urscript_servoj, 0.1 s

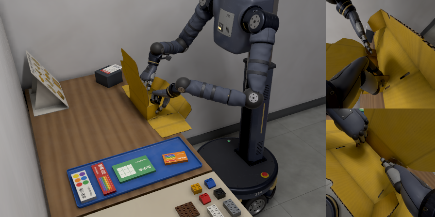R joints 19 29 -33 111 31 -79 24, 477 -123 836, -15 7 -99, 94 33 -12, 27, tips 56 104 74, 27 141 100, 6 151 104, -17 145 98, -40 123 85. L joints 21 25 -37 100 47 -52 -58, 537 59 830, 51 -3 -86, -11 99 -10, 0, tips 13 -32 121, 18 -44 123, 6 -46 60, -11 -43 56, -22 -42 51. Torso joints 726. Base. Camera 1060 1442 1733, -32 -79 -52, -91 40 -5
servoj([0.3323, 0.4984, -0.5769, 1.9396, 0.5354, -1.3713, 0.4104]) # right
rq_move(182) # right
set_thumb([0.056, 0.104, 0.074]) # right
set_index([0.027, 0.141, 0.100]) # right
set_middle([0.006, 0.151, 0.104]) # right
set_ring([-0.017, 0.145, 0.098]) # right
set_little([-0.040, 0.123, 0.085]) # right
servoj([0.3687, 0.4383, -0.6485, 1.7493, 0.8124, -0.9065, -1.0044]) # left
rq_move(255) # left
set_thumb([0.013, -0.032, 0.121]) # left
set_index([0.018, -0.044, 0.123]) # left
set_middle([0.006, -0.046, 0.060]) # left
set_ring([-0.011, -0.043, 0.056]) # left
set_little([-0.022, -0.042, 0.051]) # left
set_torso([0.726])
set_base([0.000, 0.000, 0.0000])

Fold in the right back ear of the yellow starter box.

servoj([0.3430, 0.4773, -0.5849, 1.9219, 0.5028, -1.3779, 0.4333]) # right
rq_move(176) # right
set_index([0.027, 0.144, 0.096]) # right
set_middle([0.004, 0.156, 0.098]) # right
servoj([0.3684, 0.4369, -0.6573, 1.7055, 0.8395, -0.8944, -1.0338]) # left
set_thumb([0.019, -0.062, 0.108]) # left
set_index([0.025, -0.013, 0.100]) # left
set_middle([0.006, -0.045, 0.063]) # left
set_little([-0.022, -0.042, 0.050]) # left
